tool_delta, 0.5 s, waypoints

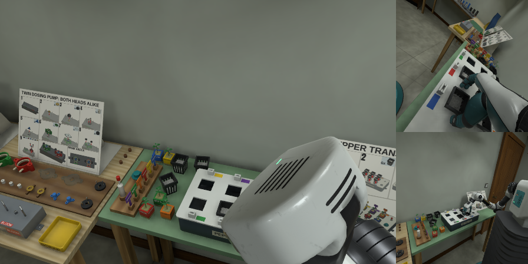R 136 897 685, 0 100 0, -94 0 33, 73, tips 15 4 124, 24 89 125, 7 94 125, -10 41 61, -21 40 57. Base. Camera 997, -3 63 78, 100 6 0

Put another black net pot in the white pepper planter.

R499501483500500500498t500500500i500500500m499495500r500500504l500499502 B500500500
